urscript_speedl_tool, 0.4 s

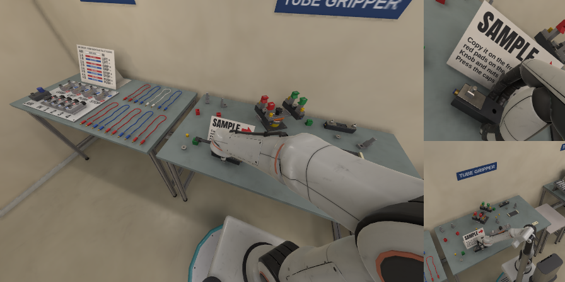R 79 616 437, 0 100 0, 41 0 91, 43, tips 22 33 176, 33 98 178, 9 96 178, -14 57 94, -30 56 85. Base. Camera 643, 0 76 65, 100 0 0

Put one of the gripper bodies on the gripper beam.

speedl(in_tool([0.000, 0.000, 0.000, 0.00, 0.00, 0.00]), a=5)
rq_move(214)
set_thumb([0.002, 0.023, -0.003])
set_index([0.000, -0.013, 0.000])
set_middle([0.000, -0.011, -0.003])
set_ring([0.000, 0.001, -0.004])
set_little([0.002, 0.000, -0.005])
set_base([0.000, 0.000, 0.000])
